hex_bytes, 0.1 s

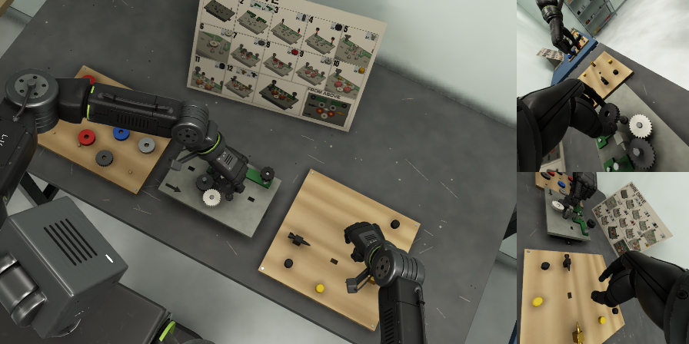R 290 1249 318, 0 100 -1, -30 0 95, 11, tips 13 23 104, 13 56 106, 5 36 63, -8 34 55, -18 33 50. L 36 1284 463, 2 100 -2, -87 2 49, 21, tips 14 -16 104, 13 -61 105, 5 -38 52, -9 -36 47, -18 -35 42. Base. Camera 1396, 7 93 36, 100 -8 0

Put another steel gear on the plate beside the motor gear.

800800800800800800DE48008008008008008008008008008008008008008008008037FE828800800800EE8800800800800800800800800800800800800800800800800800800
